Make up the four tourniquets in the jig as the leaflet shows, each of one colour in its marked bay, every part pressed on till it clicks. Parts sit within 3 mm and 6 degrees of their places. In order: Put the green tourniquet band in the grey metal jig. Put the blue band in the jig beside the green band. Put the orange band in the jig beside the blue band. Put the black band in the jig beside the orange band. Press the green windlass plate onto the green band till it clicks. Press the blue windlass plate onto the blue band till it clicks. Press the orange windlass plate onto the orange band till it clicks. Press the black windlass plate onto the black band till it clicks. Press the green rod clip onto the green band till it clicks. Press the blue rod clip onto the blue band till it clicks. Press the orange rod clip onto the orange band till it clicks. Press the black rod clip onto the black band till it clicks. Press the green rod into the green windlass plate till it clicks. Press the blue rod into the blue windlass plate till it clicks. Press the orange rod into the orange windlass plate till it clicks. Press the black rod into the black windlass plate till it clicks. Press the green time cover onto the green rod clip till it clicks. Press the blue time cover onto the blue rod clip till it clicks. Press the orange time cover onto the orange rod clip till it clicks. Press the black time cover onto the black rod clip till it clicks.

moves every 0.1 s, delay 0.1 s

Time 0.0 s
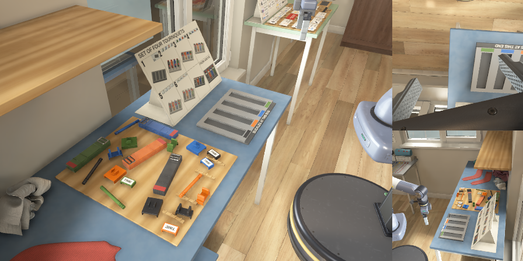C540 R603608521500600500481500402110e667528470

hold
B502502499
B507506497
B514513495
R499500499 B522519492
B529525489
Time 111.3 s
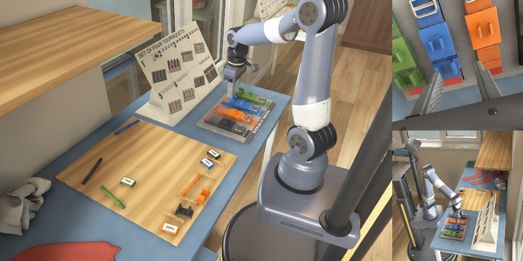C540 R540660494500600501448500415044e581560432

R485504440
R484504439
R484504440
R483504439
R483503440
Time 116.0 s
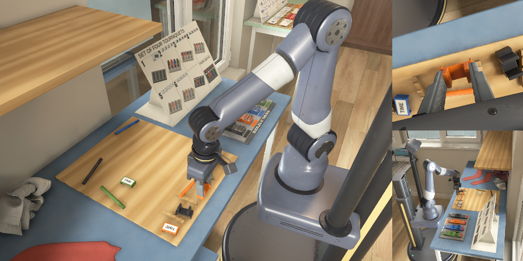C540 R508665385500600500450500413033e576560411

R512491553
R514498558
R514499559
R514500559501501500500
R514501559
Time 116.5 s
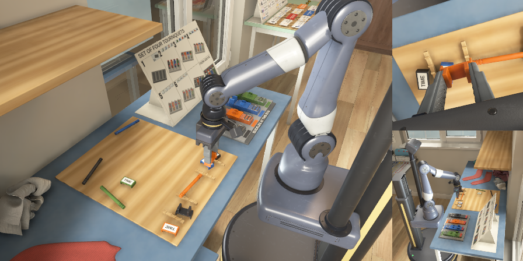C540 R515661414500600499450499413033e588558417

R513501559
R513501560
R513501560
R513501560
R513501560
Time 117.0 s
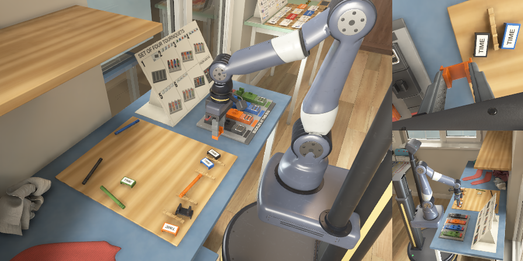C540 R523661445499600499449499414033e589558418

R512501560501501499500
R512500559
R512500558
R511502552
R510505542
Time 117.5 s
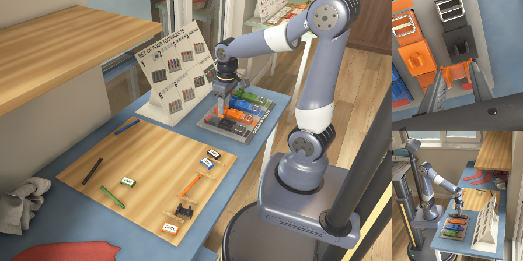C540 R530661477500600499449499414033e581559427

R506509526
R503511514501500500500
R501507506
hold
hold
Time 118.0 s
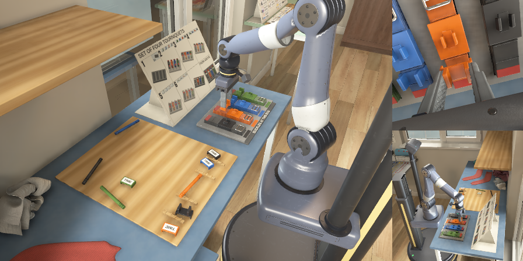C540 R533665487500600500449500414033e578561432

hold
hold
R499504500
R499508500501499501500
R500509500
R500508500
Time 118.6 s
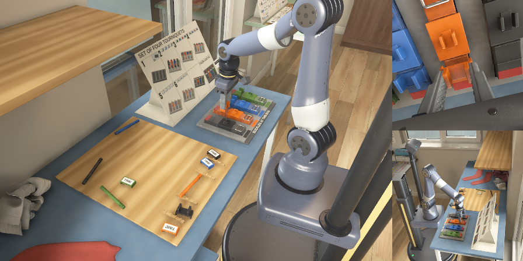C540 R532668487499600501449500414033e577561433

R500509500
R500509500
R500507500
R500505500
R500500500
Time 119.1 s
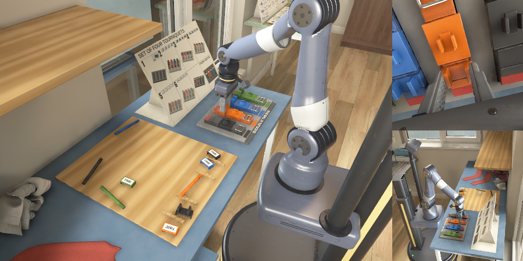C540 R532671487500600500449500414033e576561435

R500495500
R500494500
hold
hold
hold
R501502501
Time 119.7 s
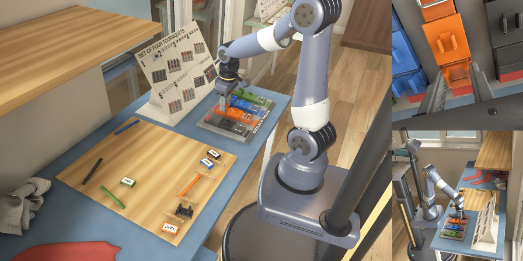C540 R532670487499600501449500414033e577561434

R501505501
hold
R501501500500500500514
R500500499500500500512
R500500500
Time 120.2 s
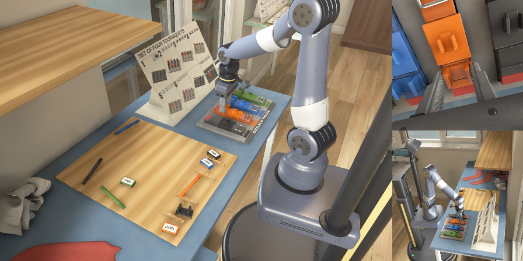C540 R533671487499600500449500414041e576561435

hold
R501498500
R500491499
R499482496500499500500
R495478485500496500500
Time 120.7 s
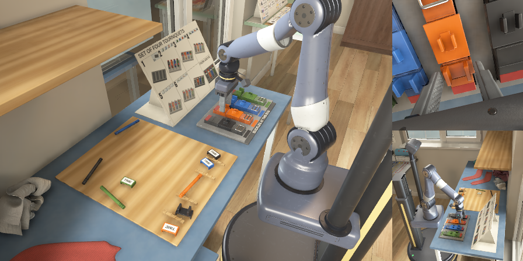C540 R532668487500600500449500414045e577561434

R491479471500491500500
R487487457500486500500
R484496448500481500500
R483501444499478500500
R483502442499475500500
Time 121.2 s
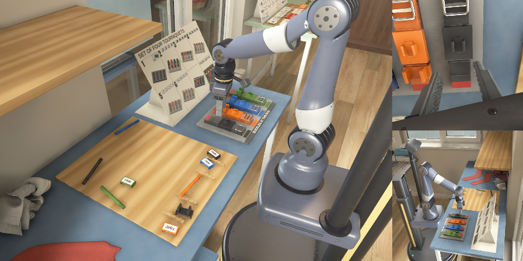C540 R524661463500600501477501403045e584559421

R483502443499474500500
R483502442499472500500
R483503442499471500500
R483503442499471500500
R483503443499471500500
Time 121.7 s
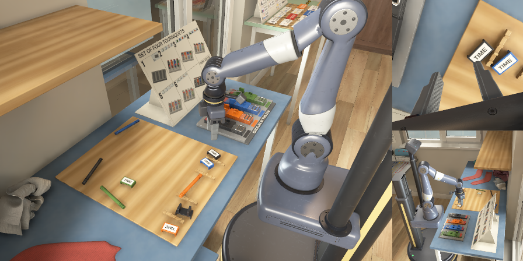C540 R515662435500600501523501403045e585558418

R483503442499470500500
R483502443499471500500
R482502443499472500500
R482503443499473500500
R482503443499474500500
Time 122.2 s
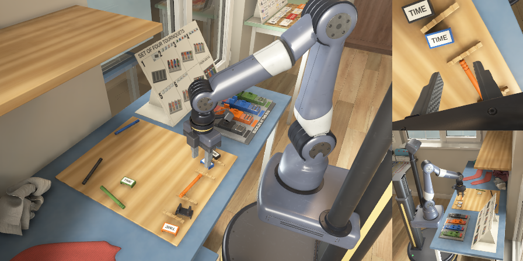C540 R504664400500600501574501432045e574560414

R483502443499475500500
R483502445499477500500
R485503452499482500500
R487505460499487500500
R491508473499492501500
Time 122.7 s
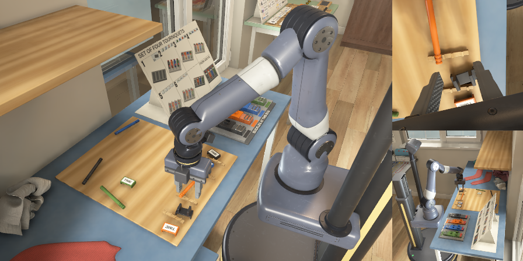C540 R496665375500600501593500462045e564563405

R496510487499496501500
R499507496
hold
R500500500
hold
R500500501
R500506501
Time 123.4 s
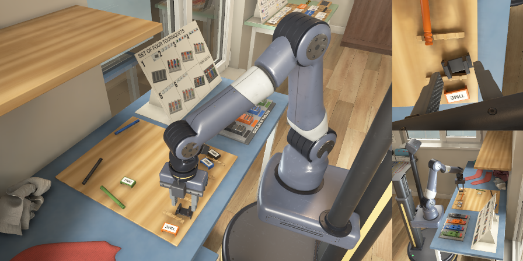C540 R494669369500600500595500468045e559565401

R501512501
R501512501
R500509500
R500505501
hold
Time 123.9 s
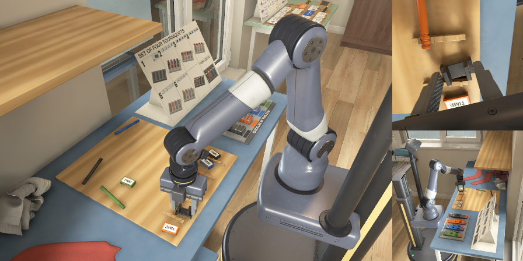C540 R494674369500600500595500468045e556567400

hold
R501499500500500499460
R501500500500500499460
R500500501499500500461
R500500501
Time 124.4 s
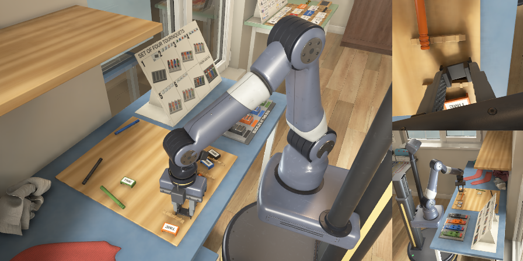C540 R494674369501600500595500468033e556567400

hold
hold
hold
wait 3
R501490502
R503481507500502500500
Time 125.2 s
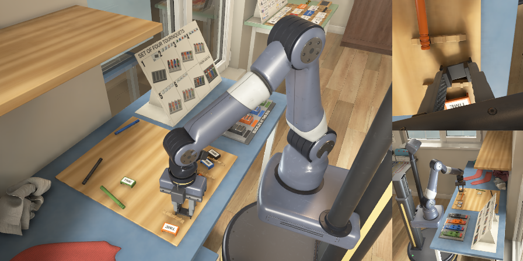C540 R494673369500600500595499468033e557566400

R507478522500507500500
R510482538500514500500
R513489551500521500500
R515495559501527500500
R516497561501530500500
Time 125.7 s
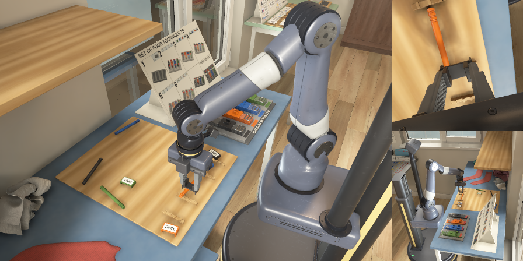C540 R500665391500600499580500440033e569561411

R517497562501533500500
R517497561501535500500
R516497560501535499500
R516497560501535499500
R516497561501535500500
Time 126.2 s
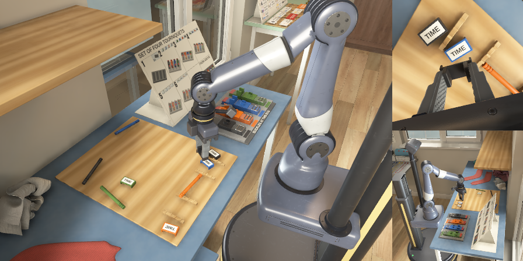C540 R509664423500600499528499404033e580559418

R516497561501535500500
R517497562501535500500
R517497562501533500500
R516497560501529499500
R514499555501524499500
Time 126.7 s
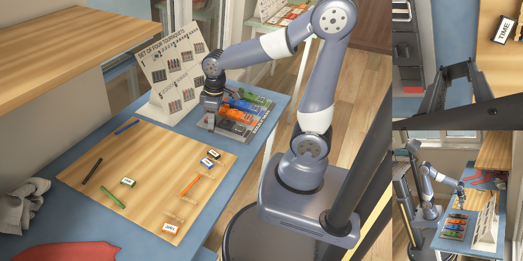C540 R519662456500600499466499406033e582559422

R512501547501519500500
R508507531501512500500
R504511517501505500500
R501508507501502499500
R500502502
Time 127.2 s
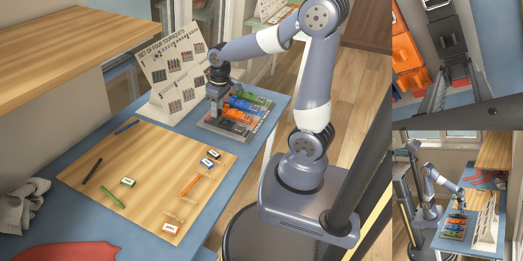C540 R523665471500600500448500415033e578560427

hold
hold
R499504501
R499508501499499500500
R500510500
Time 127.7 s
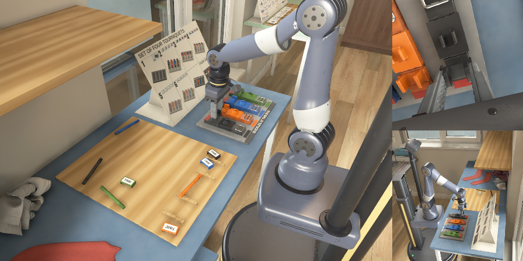C540 R523667471500600500448500414033e577560428

R500509500
R500508500
R501508500
R501507500
R501505500
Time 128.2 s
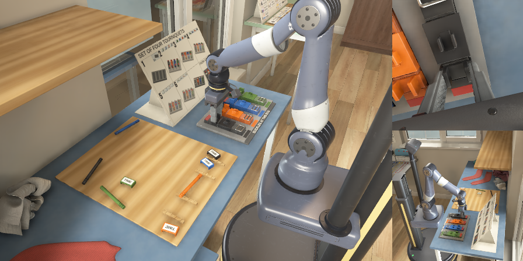C540 R523671471500600499449500414033e575561429

R501501500
R501496500
R501495500
hold
hold
hold
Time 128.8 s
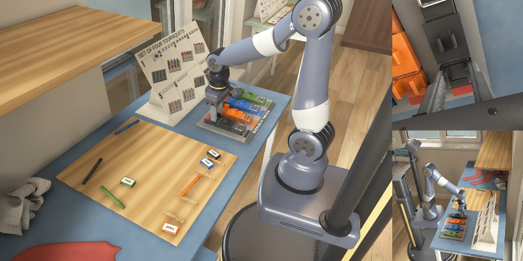C540 R523670471500600499449500414033e576560429

R500501500
R500503500
R500503499
R500501499500500500514
R501500500500500500510
hold
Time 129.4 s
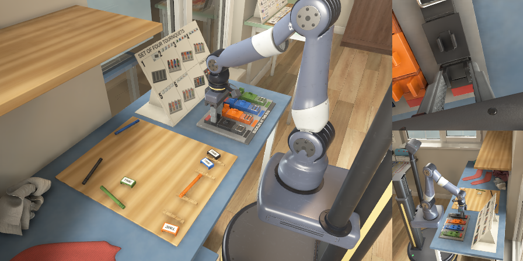C540 R523671471500600499449500414043e575560429

hold
R500498500
R500490500
R500481500
R497470497
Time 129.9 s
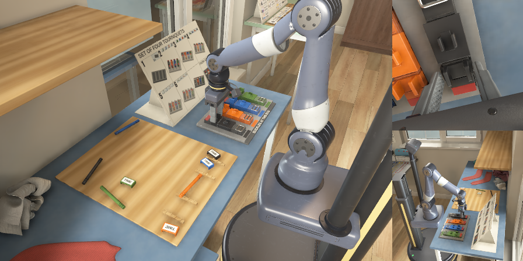C540 R523669471500600499448500414043e576560429

R492464490500501500479
R480475475
R468491461500502500500
R461501454500503500500
R461504452499503500500
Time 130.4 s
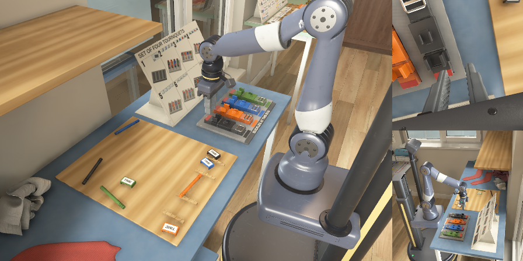C540 R512656458500600500446500416022e577559423

R461504451499503501500
R461504452500503501500
R460504451500503500500
R461504452499504500500
R460505452499504501500
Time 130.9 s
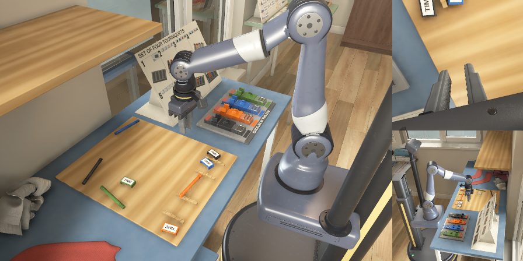C540 R490658432501600501442501419022e563563420

R461505452499504501500
R461505451499504501500
R461505451499503501500
R461505451499503500500
R462505452500503500500
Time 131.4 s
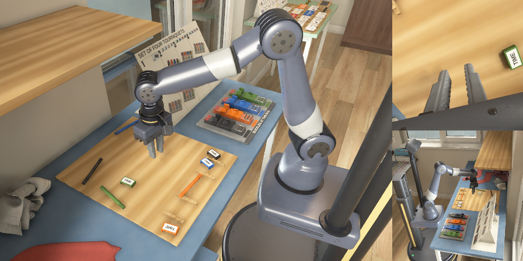C540 R470660409500600500436500423022e548569414

R463505453500503501500
R463505455499503501500
R468507461499502501500
R476510470
R486513483500501501500
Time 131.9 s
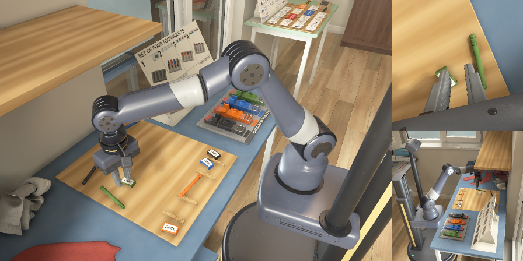C540 R449663384500600500432500426022e529584403

R494514494
R499508499
R501502500499500500500
hold
hold
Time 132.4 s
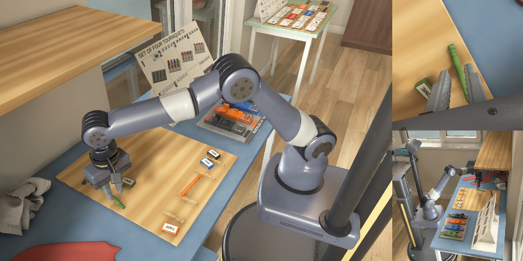C540 R445669379500600500432500427022e525589400

R501507501
R501514501
R501516501
R502514501
R501511501
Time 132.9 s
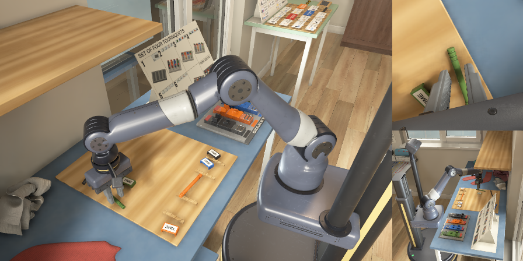C540 R445675380500600500432500427022e523590400

R501508501
hold
hold
R501499501500500500478
hold
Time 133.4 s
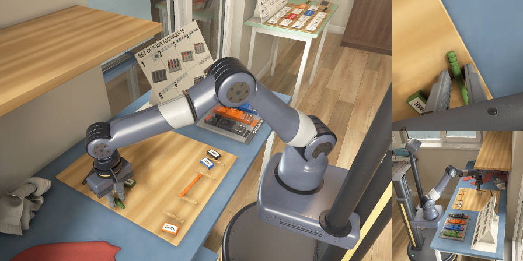C540 R445678380500600500432500427022e523591400

hold
hold
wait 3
R501499500
R502499500
hold
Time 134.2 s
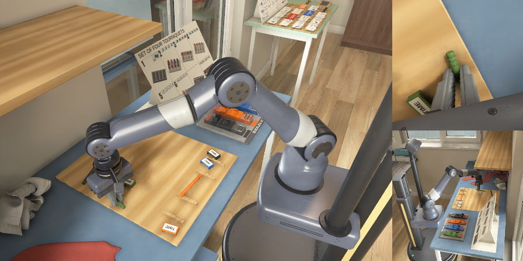C540 R445678380500600500432500427010e523591400

hold
hold
R501490501
R503480503
R511473512
R521474523
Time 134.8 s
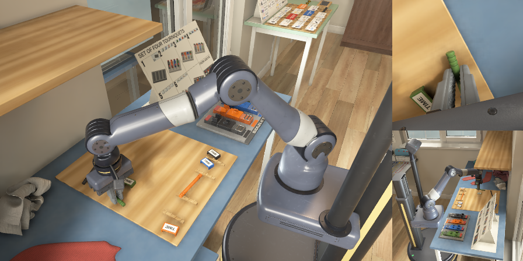C540 R446674380500600500432500427010e524589400

R531482534500499500500
R538492541
R540496545500498500500
R541497545
R541497545501498500500
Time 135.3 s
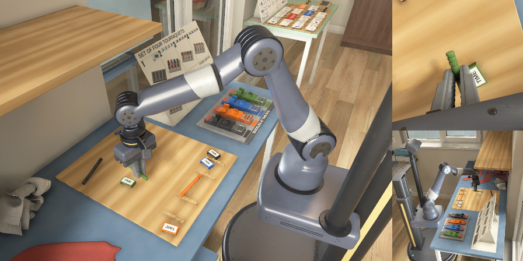C540 R465666401499600499433499425010e544571412

R541497546501498499500
R541497545500498499500
R540497544500498500500
R540497545501497500500
R541497546
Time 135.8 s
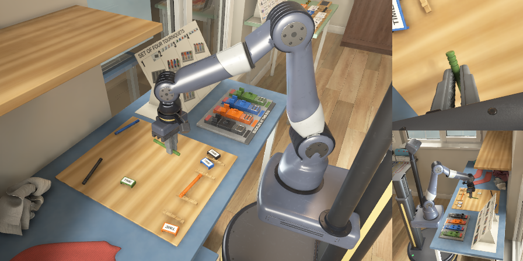C540 R487665425499600499436499423010e562563420

R541497546501498499500
R540496545500497499500
R540497545500497500500
R540497545501498500500
R540497546501498499500
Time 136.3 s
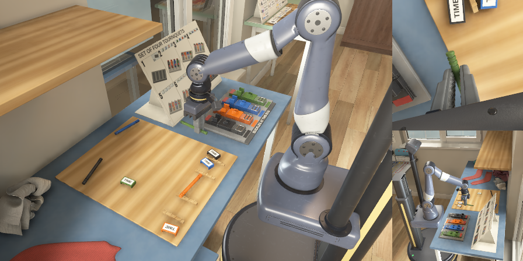C540 R508664446499600499440499420010e575560422

R540498546501498499500
R541498547501498499500
R540498546501497499500
R539498546
R540498546501498500500
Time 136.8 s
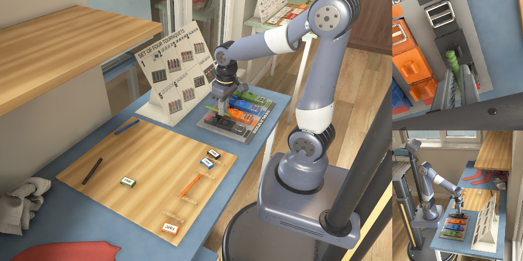C540 R530663470500600499443499418010e584559423

R540497547501498500500
R540496548501498499500
R539497547500498499500
R538498545500498499500
R534499540
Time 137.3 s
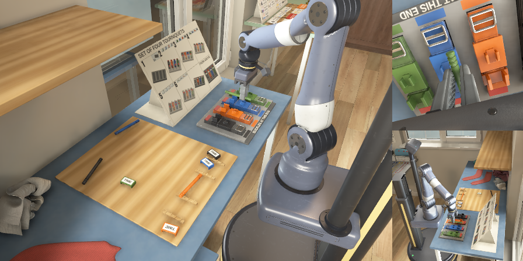C540 R555661497499600499447499415010e585560432

R528500533501499499500
R519504524
R511508514
R505505506
R501501502
